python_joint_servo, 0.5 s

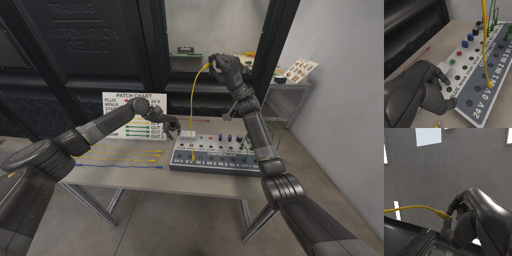R joints 58 11 -16 76 -29 42 52, 611 -60 1296, 64 70 32, -52 9 85, 0, tips 18 35 106, 19 56 108, 6 45 63, -10 43 56, -22 42 51. L joints 83 32 -75 71 99 -60 1, 593 84 965, -22 -26 -94, -78 63 1, 17, tips 15 -25 124, 15 -69 125, 6 -44 74, -10 -40 66, -21 -39 60. Torso joints 280. Base. Head 0 34. Camera 108 0 1384, 79 0 -61, 0 -100 0
right.servo_j([1.007, 0.187, -0.285, 1.325, -0.500, 0.730, 0.912])
right.gripper.move(0.000)
right.move_thumb(0.018, 0.035, 0.106)
right.move_index(0.019, 0.056, 0.108)
right.move_middle(0.006, 0.045, 0.063)
right.move_ring(-0.010, 0.043, 0.056)
right.move_little(-0.022, 0.042, 0.051)
left.servo_j([1.449, 0.553, -1.306, 1.234, 1.722, -1.049, 0.012])
left.gripper.move(0.017)
left.move_thumb(0.015, -0.025, 0.124)
left.move_index(0.015, -0.069, 0.125)
left.move_middle(0.006, -0.044, 0.074)
left.move_ring(-0.010, -0.040, 0.066)
left.move_little(-0.021, -0.039, 0.060)
torso.move(0.280)
base.move(0.000, 0.000, 0.000)
head.move(-0.001, 0.601)

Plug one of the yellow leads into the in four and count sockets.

right.servo_j([1.077, 0.103, -0.296, 1.168, -0.505, 0.778, 0.838])
right.move_thumb(0.021, 0.050, 0.099)
right.move_index(0.022, 0.040, 0.097)
right.move_middle(0.006, 0.045, 0.064)
left.servo_j([1.417, 0.379, -1.298, 1.000, 1.717, -1.023, -0.106])
left.move_index(0.015, -0.070, 0.125)
left.move_ring(-0.010, -0.040, 0.067)
head.move(-0.003, 0.601)
